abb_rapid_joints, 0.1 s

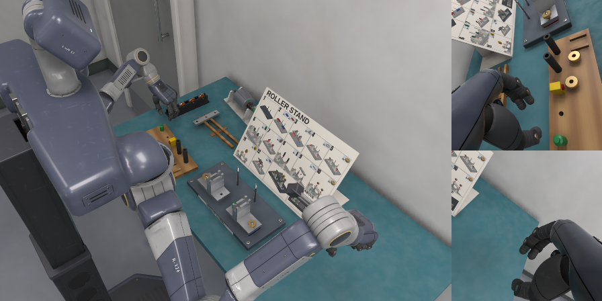R joints 97 69 -49 95 78 -94 -14, 369 -519 368, 0 0 -100, 100 0 0, 37, tips 15 21 124, 24 73 125, 6 73 125, -10 41 66, -22 39 59. L joints 62 34 -37 75 58 -103 -87, 431 360 111, 0 0 -100, -35 94 0, 34, tips 15 -23 124, 23 -71 126, 6 -71 125, -10 -40 66, -21 -39 60. Torso joints 735. Base. Camera -109 -733 1130, 42 56 -71, 79 -61 0
T_ROB_R: MoveAbsJ [96.6,69.5,-49.1,94.8,78.1,-94.0,-13.6], vmax, fine, tool0;
T_ROB_R: g_MoveTo 37.0;
T_ROB_R: Set_thumb [14.5,20.8,124.2];
T_ROB_R: Set_index [23.7,72.6,125.4];
T_ROB_R: Set_middle [6.0,72.9,124.9];
T_ROB_R: Set_ring [-9.9,40.6,65.7];
T_ROB_R: Set_little [-21.5,39.0,59.5];
T_ROB_L: MoveAbsJ [62.2,33.6,-36.5,74.7,57.9,-103.0,-87.5], vmax, fine, tool0;
T_ROB_L: g_MoveTo 33.9;
T_ROB_L: Set_thumb [15.0,-22.5,124.0];
T_ROB_L: Set_index [23.4,-71.3,125.5];
T_ROB_L: Set_middle [6.0,-71.5,125.2];
T_ROB_L: Set_ring [-10.0,-40.2,65.8];
T_ROB_L: Set_little [-21.5,-38.6,59.8];
Set_torso [735.3];
Set_base [0.0,0.0,0.0];

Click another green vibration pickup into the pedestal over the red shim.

T_ROB_R: MoveAbsJ [96.6,69.5,-49.2,94.8,78.0,-94.0,-13.6], vmax, fine, tool0;
T_ROB_R: g_MoveTo 37.2;
T_ROB_R: Set_thumb [14.7,20.8,124.3];
T_ROB_R: Set_index [23.6,73.1,125.0];
T_ROB_R: Set_middle [6.7,72.1,125.1];
T_ROB_R: Set_ring [-9.9,40.6,65.8];
T_ROB_R: Set_little [-21.3,39.0,59.6];
T_ROB_L: MoveAbsJ [63.8,35.7,-37.0,67.9,58.0,-103.9,-96.8], vmax, fine, tool0;
T_ROB_L: g_MoveTo 34.1;
T_ROB_L: Set_thumb [15.2,-22.6,124.0];
T_ROB_L: Set_index [23.4,-71.4,125.5];
T_ROB_L: Set_middle [6.0,-71.6,125.7];
T_ROB_L: Set_ring [-10.1,-40.1,65.8];
T_ROB_L: Set_little [-21.2,-38.6,59.8];
